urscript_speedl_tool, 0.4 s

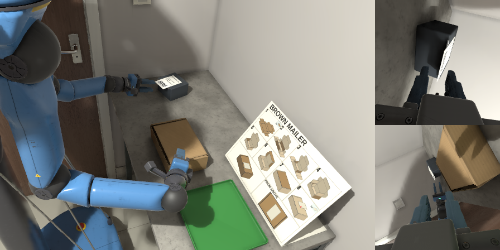R 40 754 684, 7 30 95, -22 93 -28, 28. L -103 844 1218, 84 29 47, 23 -96 17, 30. Base. Camera 1726, 6 66 75, 100 -9 0

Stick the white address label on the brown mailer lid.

speedl(in_tool([0.000, 0.000, 0.000, 0.00, 0.00, 0.00]), a=5) # right
rq_move(180) # right
speedl(in_tool([-0.001, 0.018, 0.097, 0.00, 0.00, 0.00]), a=5) # left
rq_move(173) # left
set_base([0.000, 0.000, 0.000])
